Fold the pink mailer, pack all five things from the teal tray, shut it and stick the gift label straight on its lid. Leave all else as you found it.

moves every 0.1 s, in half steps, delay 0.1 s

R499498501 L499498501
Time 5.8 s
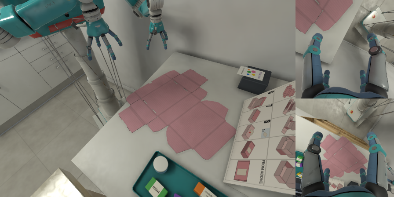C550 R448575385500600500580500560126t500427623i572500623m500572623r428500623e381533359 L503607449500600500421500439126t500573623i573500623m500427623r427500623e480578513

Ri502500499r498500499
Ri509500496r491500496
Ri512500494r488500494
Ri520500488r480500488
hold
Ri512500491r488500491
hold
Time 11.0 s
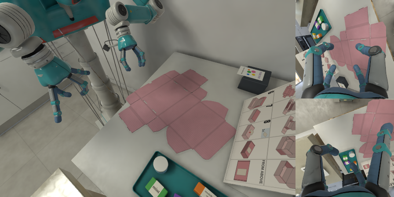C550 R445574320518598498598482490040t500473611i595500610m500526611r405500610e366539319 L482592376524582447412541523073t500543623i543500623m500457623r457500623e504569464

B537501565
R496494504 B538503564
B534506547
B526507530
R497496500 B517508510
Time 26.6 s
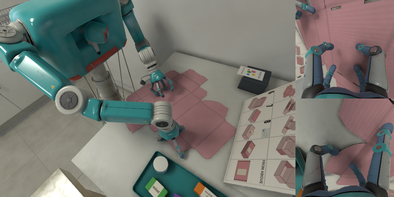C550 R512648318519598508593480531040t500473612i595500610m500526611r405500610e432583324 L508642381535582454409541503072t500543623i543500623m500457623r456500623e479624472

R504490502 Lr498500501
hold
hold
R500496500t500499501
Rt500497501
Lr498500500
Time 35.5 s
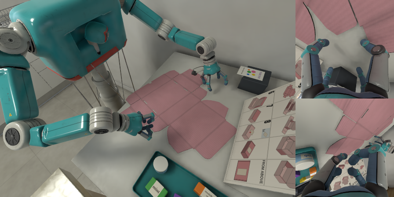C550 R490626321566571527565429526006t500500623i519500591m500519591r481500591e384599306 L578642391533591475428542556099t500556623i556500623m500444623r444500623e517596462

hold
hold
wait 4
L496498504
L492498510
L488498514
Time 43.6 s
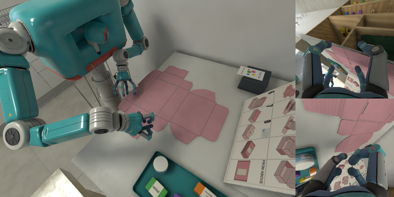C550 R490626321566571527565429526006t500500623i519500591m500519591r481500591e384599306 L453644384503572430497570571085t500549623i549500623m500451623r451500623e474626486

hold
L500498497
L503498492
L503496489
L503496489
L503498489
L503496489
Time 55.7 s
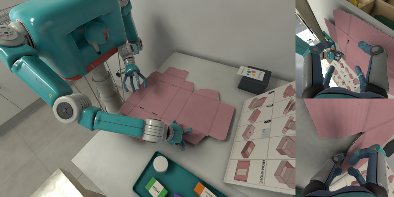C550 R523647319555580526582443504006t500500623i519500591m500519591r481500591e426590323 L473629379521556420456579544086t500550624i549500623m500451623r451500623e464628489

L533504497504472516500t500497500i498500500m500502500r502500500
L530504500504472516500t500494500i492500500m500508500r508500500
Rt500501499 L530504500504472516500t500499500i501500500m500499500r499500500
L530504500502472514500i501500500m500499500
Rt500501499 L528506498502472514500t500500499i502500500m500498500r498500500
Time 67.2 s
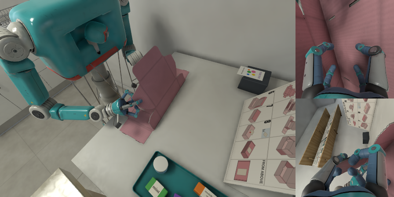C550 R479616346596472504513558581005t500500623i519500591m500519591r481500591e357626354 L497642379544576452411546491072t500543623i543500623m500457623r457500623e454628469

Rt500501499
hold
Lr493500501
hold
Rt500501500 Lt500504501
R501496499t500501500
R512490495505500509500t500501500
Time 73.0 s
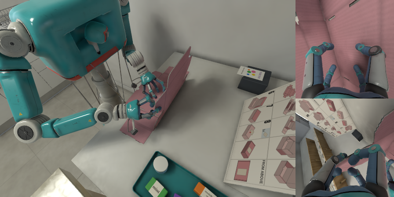C550 R499614334599508510490501599006t500500623i519500591m500519591r481500591e375612317 L497642379544576452411546491072t500543623i543500623m500457623r457500623e454628469

hold
hold
hold
Lr496500501
hold
Rt500502500
hold
hold
hold
Rt500500499
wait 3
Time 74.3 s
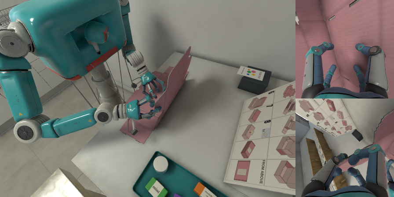C550 R499614334599508510490501599005t500500623i519500591m500519591r481500591e375611317 L497642379544576452411546491072t500543623i543500623m500457623r457500623e454628468

hold
hold
Lt500504501
hold
Rt500501500
hold
hold
Lt500505500
hold
Lr496500500
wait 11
Rt500500499
Lr497500501
hold
hold
Rt500501500
hold
hold
hold
R488496508487502495500
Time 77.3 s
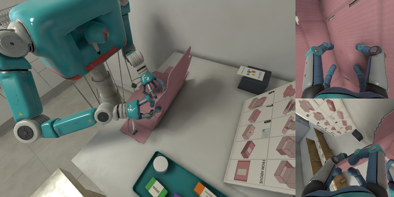C550 R499614334599508510490501599006t500500623i519500591m500519591r481500591e375612317 L497642379544576452411546491072t500543623i543500623m500457623r457500623e454628468

R478492515476502492500t500501500
R472492517474502489500
R474492516472504487500
R474494519472504487500
R474494519472504487500
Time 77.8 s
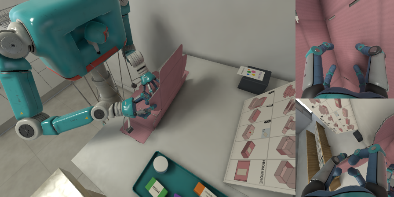C550 R494613337600502507493521598006t500500624i519500591m500519591r481500591e369616323 L497642379544576452411546491072t500543623i543500623m500457623r457500623e454628468

R474496516472506487500
R474498519474506486500
R475502520475506488500t500501499
R474504519477506486500 Lt500504501
R475506517481504485500
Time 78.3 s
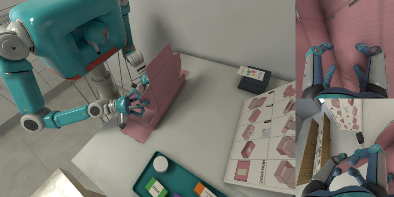C550 R486612342600491502502547588006t500500623i519500591m500519591r481500591e360623339 L497642379544576452411546491072t500543623i543500623m500457623r457500623e454628468

R475510514487502482500
R478512515488500481500
R478512515488500481500
R478512515490500480500e492508548
R478514512490500480500e495506542
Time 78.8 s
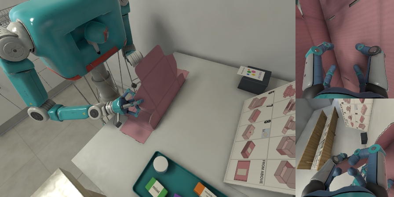C550 R480615346597475503512557581006t500500623i519500591m500519591r481500591e356626354 L497642379544576452411546491072t500542623i543500623m500457623r457500623e454628469

R480514510488500481500
R480514510489500483500
R487508506493500490500
R497502503 Lt500505500
R500498500499500499500
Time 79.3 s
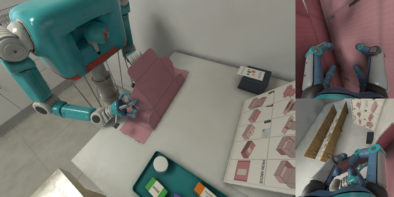C550 R475619348592462506520562576006t500500623i519500591m500519591r481500591e356627361 L497642379544576452411546491072t500542623i543500623m500457623r457500623e454628469

R500498500
Rt500502500
hold
Rt500502499
Lm500499500
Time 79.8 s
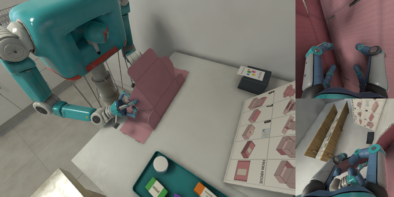C550 R475619348592461506521562576006t500500624i519500591m500519591r481500591e356627361 L497642379544576452412546491072t500543623i543500623m500457623r457500623e454628469

R506494497504500504500t500501499
R515486492509500513500t500501499
R523478487513500520500
R526476484513500523500
R528478483513500523500
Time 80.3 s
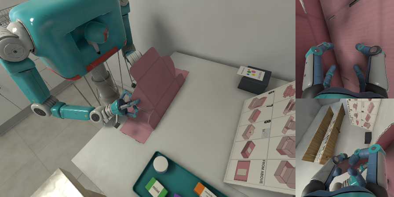C550 R479616346596471504514558580005t500501623i519500591m500519591r481500591e356626354 L497642379544576452412546491073t500543623i543500623m500457623r457500623e454628468

R528480483514500525500 Lr496500500
R529482481516500523500
R531486480522498521500
R531488480525494518500t500500501
R532490479529492517500
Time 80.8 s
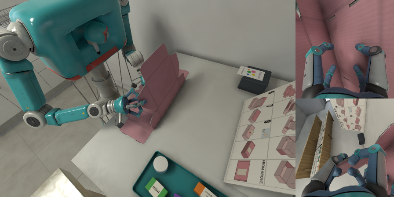C550 R486613342599489502503548588005t500501623i519500591m500519591r481500591e361623339 L497642379544576452411546491073t500543623i543500623m500457623r457500623e454628469

R532494479533494516500
R532496479533494516500
R532498482532494514500t500499500
R531500480532496514500 Lt500505501
R531502480533498516500
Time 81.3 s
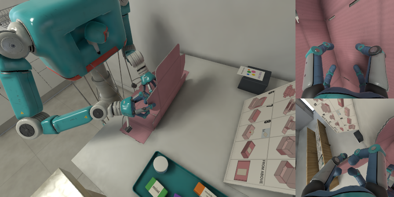C550 R495612336600504508492516598006t500500624i519500591m500519591r481500591e372614321 L497642379544576452411546491073t500543623i543500623m500457623r457500623e454628469

R531504480535498514500t500500499
R525504483529500511500t500501499
R512502492514500506500t500501499 Lr497500501
hold
R500496500
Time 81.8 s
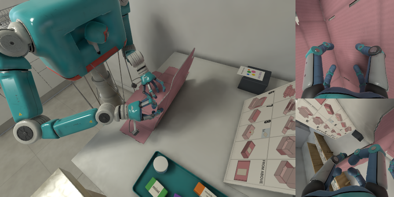C550 R501614332599511510491493599006t500499623i519500591m500519591r481500591e377610316 L497642379544576452411545491072t500542623i543500623m500457623r457500623e454628469

hold
R504498499504500502500
R510502493513500505500t500501500
R515504489519500509500
R517506489522502509500
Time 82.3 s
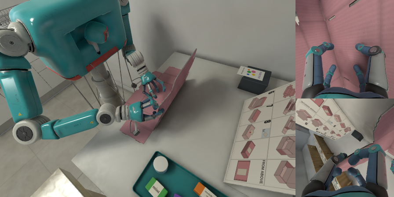C550 R502615331599513511491486599006t500500623i519500591m500519591r481500591e378609315 L497642379544576452411546491073t500542623i543500623m500457623r457500623e454628469

R517506489522502509500
R517506489522502509500
R516504491518502508500
R509502495510502505500
hold
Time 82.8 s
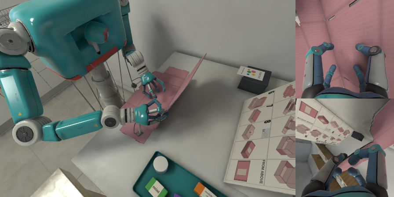C550 R507617328598519512494467594006t500500623i519500591m500519591r481500591e383606311 L497642379544576452411545491073t500542623i543500623m500457623r457500623e454628469

R500498500 Lr496500501
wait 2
R507502496510502505500
R515508492519502509500
R517512489522504509500
R516512488521506511500
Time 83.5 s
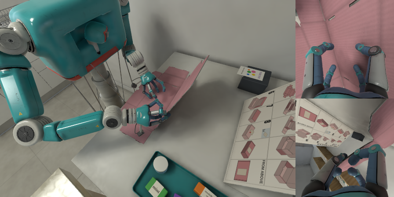C550 R509618327597522513497458591005t500500623i519500591m500519591r481500591e386604311 L497642379544576452411546491073t500542623i543500623m500457623r457500623e454628469

R515512489521506511500
R515508492519504509500
R509504495513502505500
hold
hold
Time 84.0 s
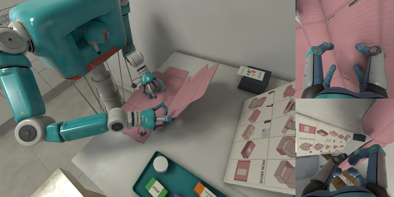C550 R512621325596526513504445583005t500500623i519500591m500519591r481500591e389602310 L497642379544576452411546491073t500542623i543500623m500457623r457500623e454628468

hold
R495498491
R488498484
R487496482
R488496481
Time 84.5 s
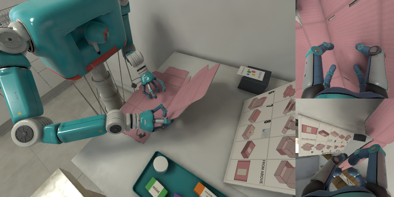C550 R510622322596526513504445583005t500500623i519500591m500519591r481500591e387601308 L497642379544576452411546491072t500542623i543500623m500457623r457500623e454628468

R488496481
R487498482500500503500 Lr496500500
R488508492495492507500
R489518499492484512500
R489520499491482514500
